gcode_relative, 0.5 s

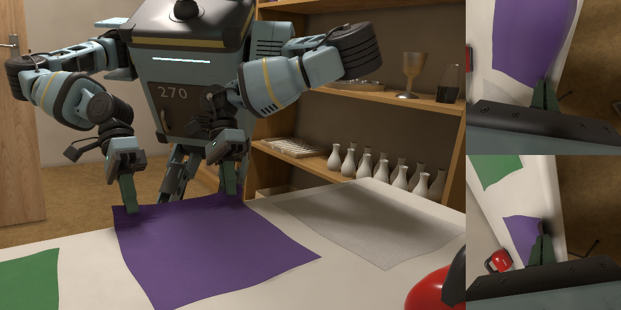R 606 82 775, 48 48 -73, -51 -52 -68, 2. L 458 230 775, 51 29 -81, -58 -58 -57, 3. Camera 1144 398 1064, -93 -22 -28, -25 97 5

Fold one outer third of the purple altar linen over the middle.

T1 G91 G1 X-13.3 Y-12.8 Z0.7 A-1.9 B2.4 C-0.5 S0.0
T2 G91 G1 X-13.4 Y-13.0 Z0.5 A-2.2 B2.1 C0.4 S0.0
